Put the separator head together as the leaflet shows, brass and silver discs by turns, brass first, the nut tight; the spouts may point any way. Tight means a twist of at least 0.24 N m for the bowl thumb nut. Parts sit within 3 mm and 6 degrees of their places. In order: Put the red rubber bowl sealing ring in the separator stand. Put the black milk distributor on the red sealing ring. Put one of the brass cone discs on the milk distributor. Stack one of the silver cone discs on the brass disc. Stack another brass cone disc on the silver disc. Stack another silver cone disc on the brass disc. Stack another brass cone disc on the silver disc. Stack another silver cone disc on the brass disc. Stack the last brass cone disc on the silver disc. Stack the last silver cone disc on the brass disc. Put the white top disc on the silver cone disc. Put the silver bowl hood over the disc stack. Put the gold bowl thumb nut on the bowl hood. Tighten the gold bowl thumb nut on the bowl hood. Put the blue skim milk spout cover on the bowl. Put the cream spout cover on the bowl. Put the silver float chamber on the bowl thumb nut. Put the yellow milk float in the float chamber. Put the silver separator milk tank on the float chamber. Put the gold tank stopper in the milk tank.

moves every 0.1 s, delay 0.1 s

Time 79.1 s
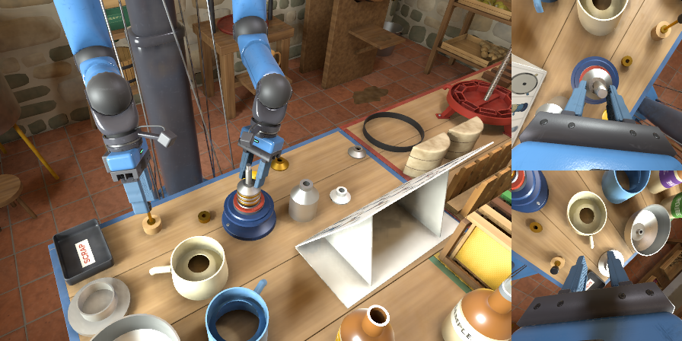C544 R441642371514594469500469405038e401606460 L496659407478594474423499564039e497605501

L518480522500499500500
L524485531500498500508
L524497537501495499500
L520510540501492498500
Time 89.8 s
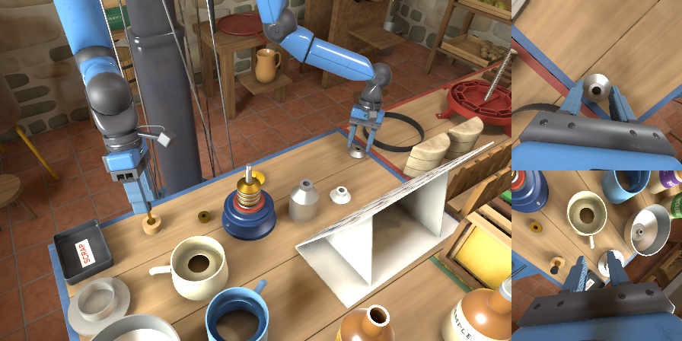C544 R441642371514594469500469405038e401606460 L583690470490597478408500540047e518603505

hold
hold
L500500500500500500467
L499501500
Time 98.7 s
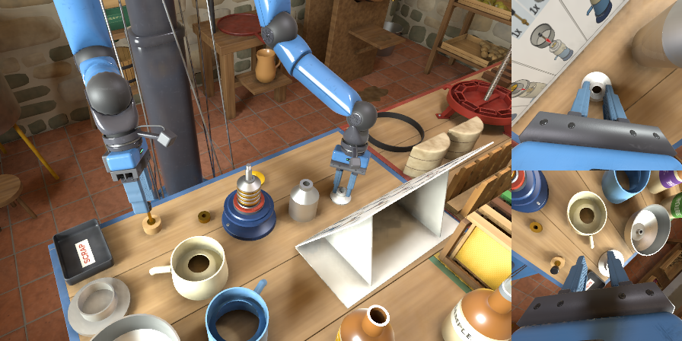C544 R441642371514594469500469405038e401606460 L561690423490597477408500539027e516600489

hold
hold
L499489501
L498476500
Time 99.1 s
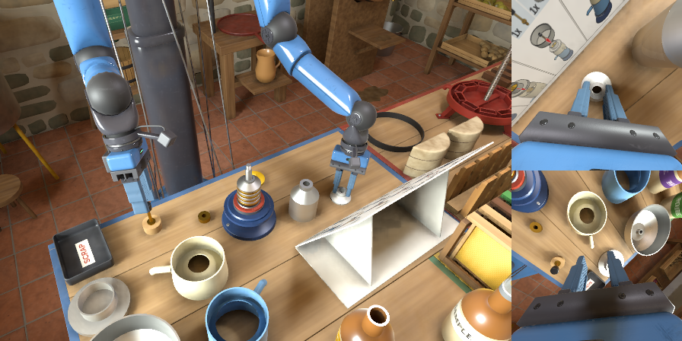C544 R441642371514594469500469405038e401606460 L560688423490597477408500539027e515601491

L491465498
L481460498
L473459497499500501500
L467461495
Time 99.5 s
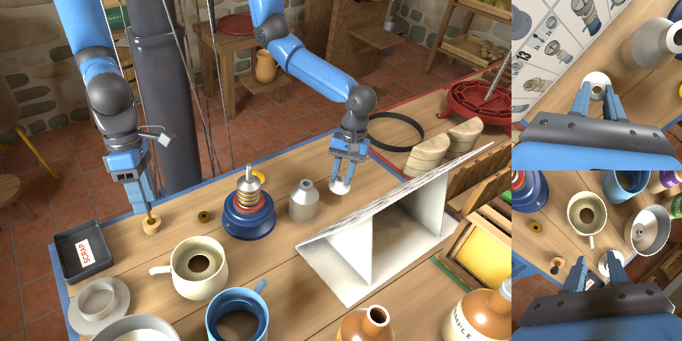C544 R441642371514594469500469405038e401606460 L555674422491597477408501539027e508604497

L465463494499501501500
L464464493
L463465491499501501500
L463466490
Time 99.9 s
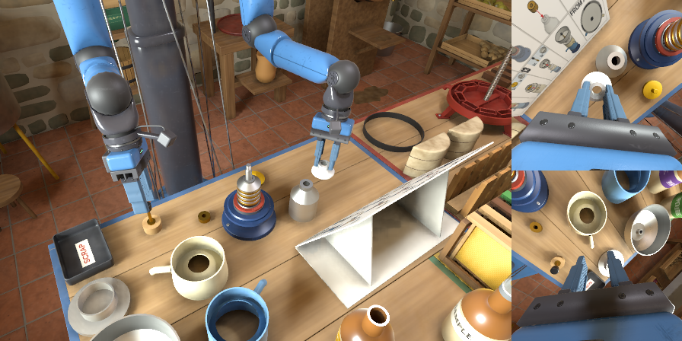C544 R441642371514594469500469405038e401606460 L539657419490596475408501540027e501605501

L462468489501501501500
L460470488
L459472486501501500500
L458476485501501500500
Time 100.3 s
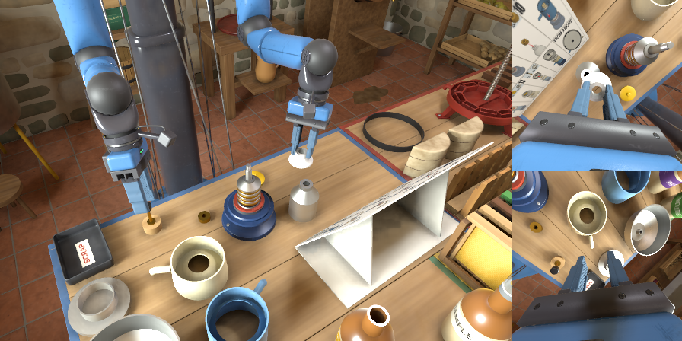C544 R441642371514594469500469405038e401606460 L520642413490597476409501541027e499605500

L456485485
L454493486
L459498489
L467501491500501500500
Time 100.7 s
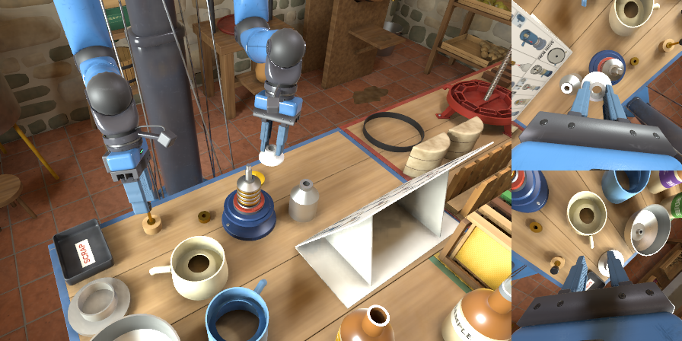C544 R441642371514594469500469405038e401606460 L503638407490597477409501542027e497605496

L477502494
L487501497500500501500
L495500499
hold
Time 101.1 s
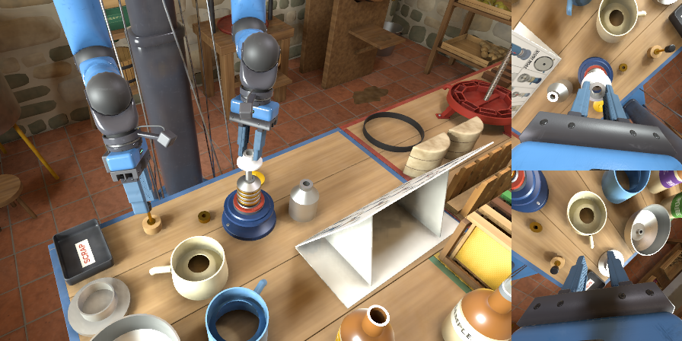C544 R441642371514594469500469405038e401606460 L494638405490597477409500542027e496604495

L500500500
hold
hold
L500507500
L501515500
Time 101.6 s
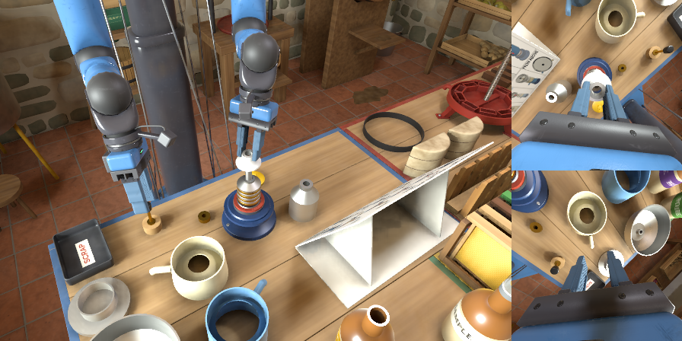C544 R441642371514594469500469405038e401606460 L494639405489597477409500542027e496604495

L501519501
L500519501
L500520500
L500520500
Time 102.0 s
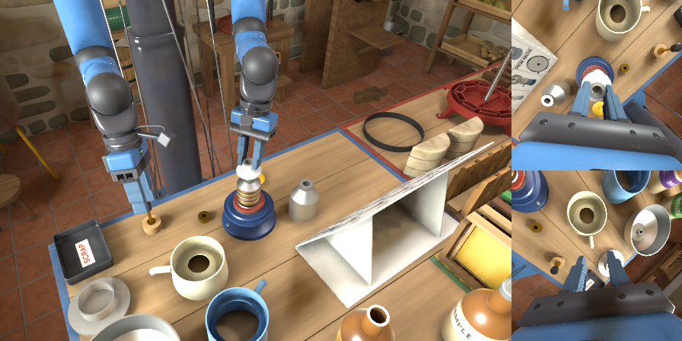C544 R441642371514594469500469405038e401606460 L495647405489597477409500542027e496605497

L500517501
L500513500500500500514
L500508500500500500512
L500503500
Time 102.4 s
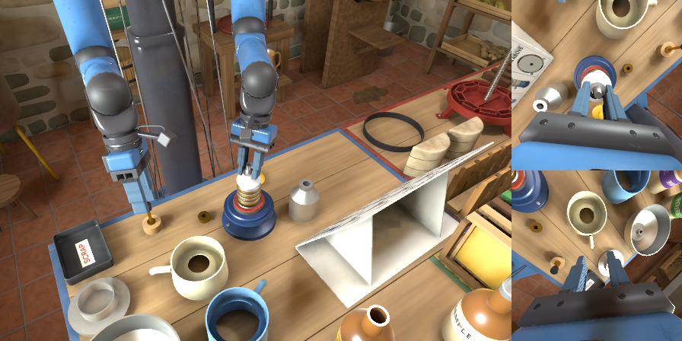C544 R441642371514594469500469405038e401606460 L495654405489597477409500542029e496605498

hold
hold
hold
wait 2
R513499502501499500514 L504490507
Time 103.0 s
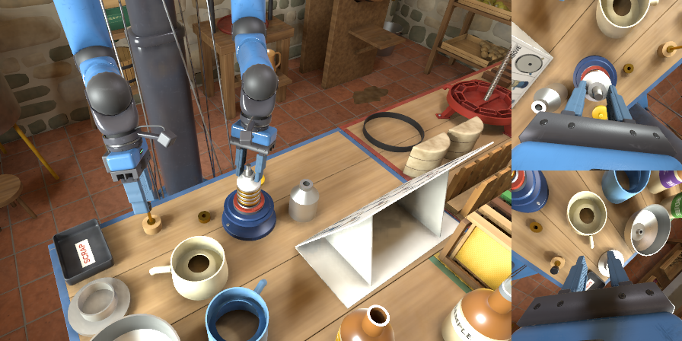C544 R441642371514594469500469405038e401606460 L494655405489597477409500542039e496605498

R528499505502499499500 L508480516
R541498507503498498500 L515477526500499499500
R549497509505497498500 L523478533500497499500
R553498511505497497500 L532479531500493498500
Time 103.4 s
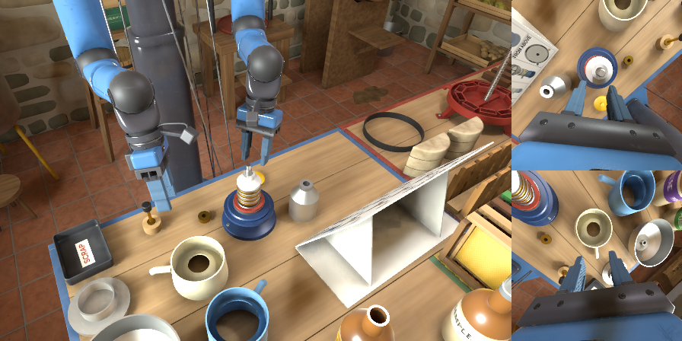C544 R461641375517595475502474403052e405606453 L503644417491597477408501539039e495606507

R553500512505497496500 L539479525500490497500
R553502514506497495500 L544479519500487496500
R552503516506497494500 L546479515499484495500
R552505518505496492500 L547480514499483495500
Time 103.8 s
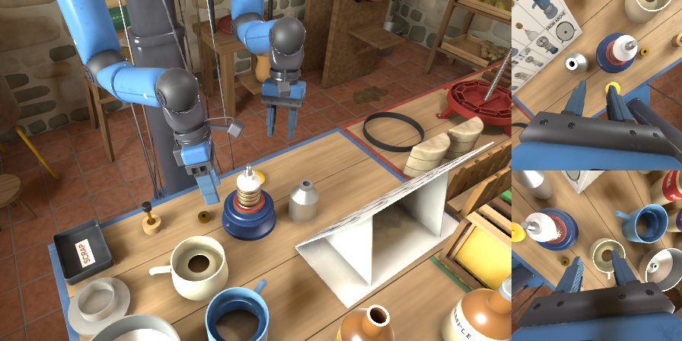C544 R484642382525595484505482402052e413604446 L522635426502597474402507519039e495606511

R551506520505496492500 L547480515499484495500
R550508522506496491500 L548479515498484495500
R550510524506496490500 L547479514497484495500
R548512526506495489500 L541481512497486496500
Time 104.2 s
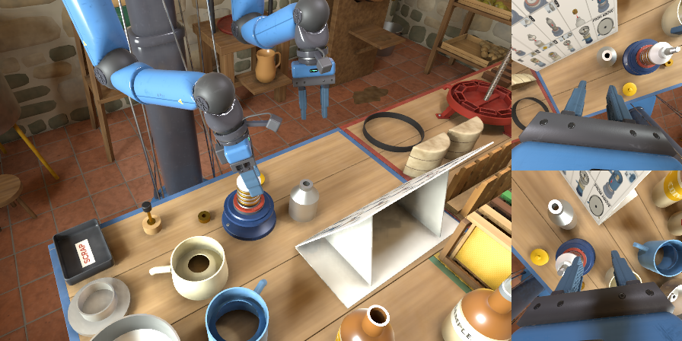C544 R507647393538592494510490401052e420603444 L542626433514595473401514495039e496606510

R546513527507495488500 L533485510497489496500
R545514528507496487500 L522490506498493497500
R542515529506496487500 L512494503499496498500
R535516526505496489500 L506497502500498499500
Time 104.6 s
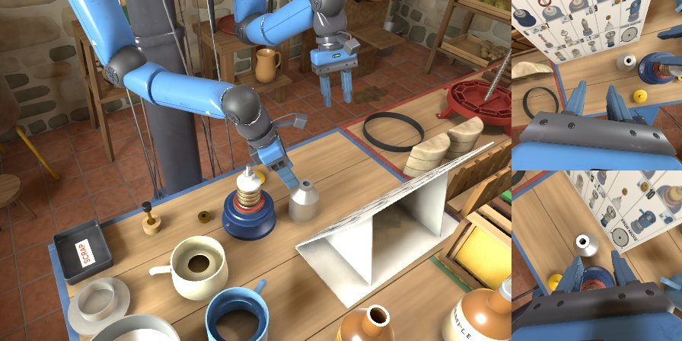C544 R524653404552585505515497401052e425602443 L550622435520594472402516486039e498606508

R527516520504497491500
R516514512503498494500
R507510505
R502505501
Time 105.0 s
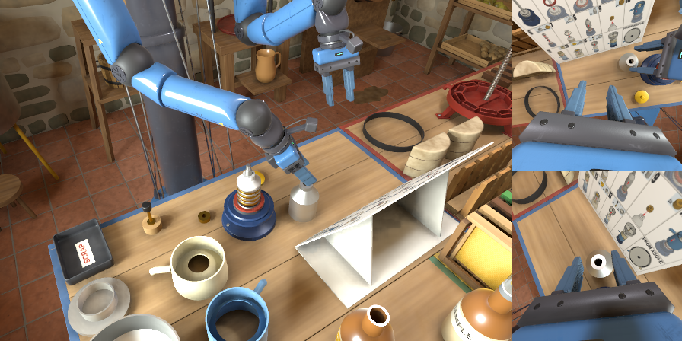C544 R532659410559580511518500402052e428601443 L551622435520594472402517485039e498606508

R500501500500500499500
hold
hold
hold
R500512500
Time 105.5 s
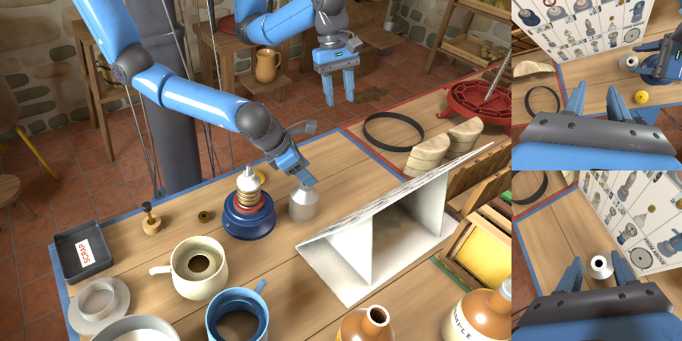C544 R532659410559580511518500402052e428601443 L551622435520594472403517485039e498606508

R499522499
R499521499
R500515500500500499460
R500509500500500500460
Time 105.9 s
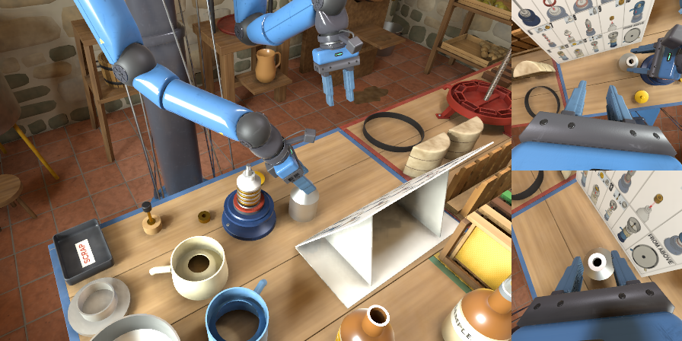C544 R532667410559580511518500402052e430600442 L551622435520594472403517485039e498606508

R500504500500500500460
hold
R500500500500500500460
R499501501500500501490
